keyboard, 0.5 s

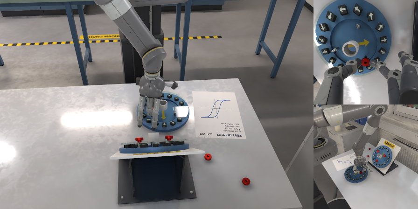R -16 800 827, -1 100 1, -20 1 -98, 21, tips 0 -24 175, 30 99 175, 0 21 177, -30 99 175. Base. Camera 1600, 0 69 73, 100 -1 0

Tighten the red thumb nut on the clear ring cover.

> e2 z2 thumb 0 -10 3 index 0 -1 0 middle 0 13 4 ring 0 -2 0
